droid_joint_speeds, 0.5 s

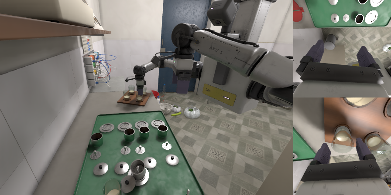R joints 73 89 -77 118 -92 86 -131, 378 -474 900, 0 0 -100, -33 -94 0, 73. L joints 110 25 -80 96 111 -106 45, 475 71 1153, 0 0 -100, -52 -86 0, 94. Torso joints 242. Base. Camera 825 437 1329, -44 -79 -43, -88 48 2

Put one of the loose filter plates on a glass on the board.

[0.22, -0.25, 0.00, 0.05, 0.07, 0.22, 0.30, 0.21, 0.00, 0.00, 0.00, 0.00, 0.00, 0.00, 0.00, 0.00, 0.002, 0.000, 0.000, 0.000]
